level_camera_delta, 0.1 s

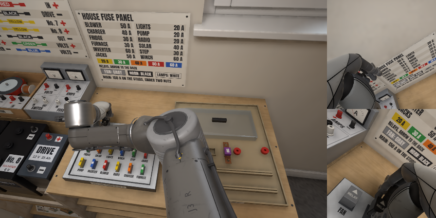R -262 638 474, 0 100 2, 13 -3 99, 23, tips 15 31 134, 25 70 136, 7 70 136, -11 47 60. L -248 92 437, 0 100 0, -2 0 -100, 104, tips 9 10 133, 25 -112 135, 7 -113 135, -11 -113 131. Base. Camera 711, -2 76 65, 100 3 0

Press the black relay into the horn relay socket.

R500500500500500500485t500515495i499493498m500493498r500499500 L500500500 B500500500
